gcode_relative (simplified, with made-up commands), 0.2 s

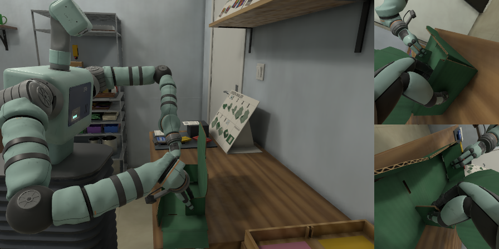R 505 -220 837, 45 3 -89, -6 100 1, 0, tips 13 33 104, 18 42 105, 4 43 105. L 466 -12 842, 31 -9 -95, -7 99 -12, 19, tips 13 -25 104, 17 -56 104, 4 -57 104. Camera 490 -895 1276, 0 96 -27, 100 1 2

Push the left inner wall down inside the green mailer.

T1 G91 G1 X0.0 Y0.4 Z0.1 A0.0 B0.0 C0.0 S0.4
T2 G91 G1 X0.4 Y2.2 Z-2.9 A1.0 B0.3 C0.1 S0.0
T2 M100 (thumb) 1.0 -7.8 -3.9
T2 M100 (index) -0.5 5.6 -2.2
T2 M100 (middle) 0.0 4.0 -1.2
